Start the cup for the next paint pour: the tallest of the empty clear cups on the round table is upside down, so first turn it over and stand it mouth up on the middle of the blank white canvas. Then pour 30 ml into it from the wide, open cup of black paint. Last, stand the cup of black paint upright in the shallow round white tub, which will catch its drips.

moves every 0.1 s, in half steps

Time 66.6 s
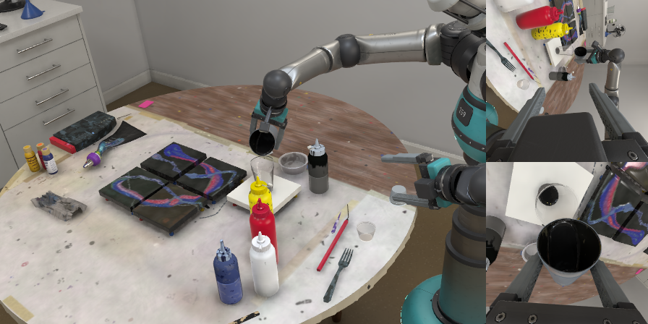C533 R495699572480591537411467531064e557647595 L557664469451541577478409535072e649661409

hold
R500498500504500500500
R498500500
hold
hold
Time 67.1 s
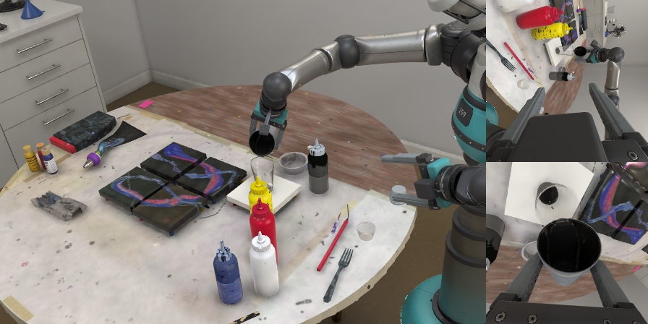C533 R494699572480590540411467530064e556647594 L557664469451541577478409534072e649661409

hold
hold
hold
hold
hold
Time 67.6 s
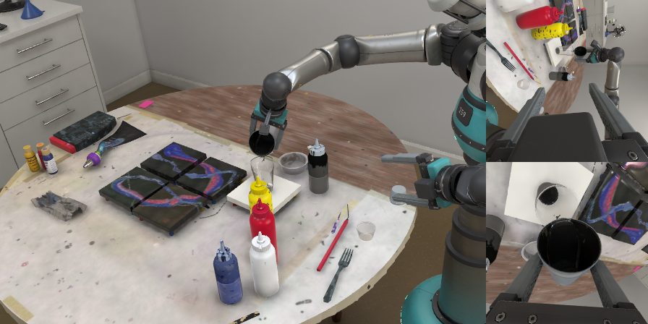C533 R494699572480590540411467530064e556647594 L557664469451541577478409535072e649661409

hold
hold
hold
hold
hold
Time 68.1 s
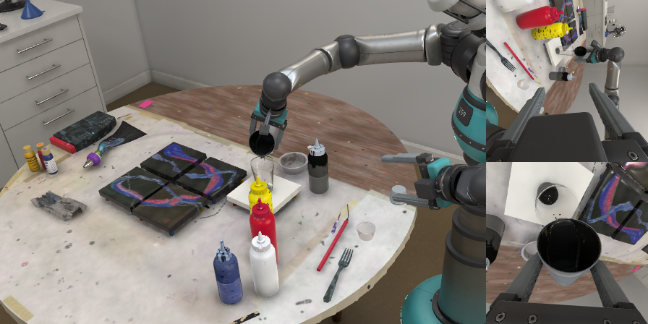C533 R494699572480590540411467530064e556647594 L557664469451541577478409534072e649661409

hold
hold
hold
hold
hold
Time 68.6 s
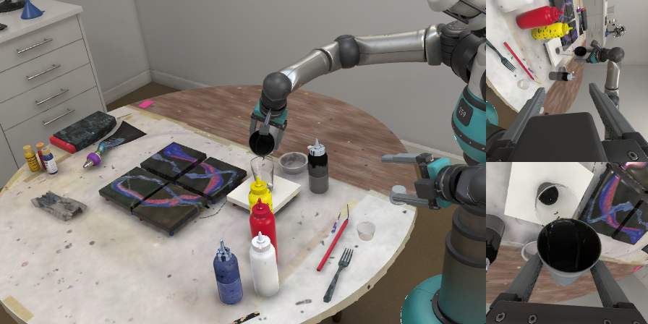C533 R494699572480590540411467530064e556647594 L557664469451541577478409534072e649661409

hold
hold
hold
hold
hold
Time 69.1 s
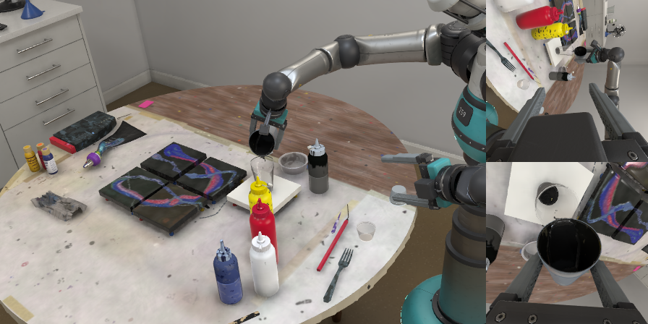C533 R494699572480590540411467530064e556647594 L557664469451541577478409535072e649661409

hold
hold
hold
hold
hold
